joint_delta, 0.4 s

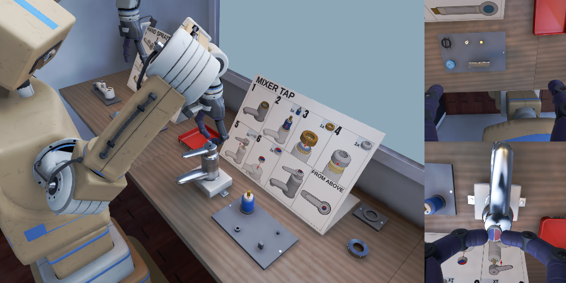R joints 145 20 -124 98 -71 45 71, 399 -217 167, 0 0 -100, 0 100 0, 13, tips 0 -16 130, 0 13 131. L joints 155 1 -126 75 -83 66 -123, 382 148 270, 0 0 -100, 0 -100 0, 126, tips 0 75 146, 0 -74 147. Torso joints 380. Base. Camera -17 -727 677, 50 61 -62, 77 -64 0

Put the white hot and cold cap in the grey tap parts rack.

R533568456543494490451487t500506497i500491495 L497503505504501495505500 T501 B500500500
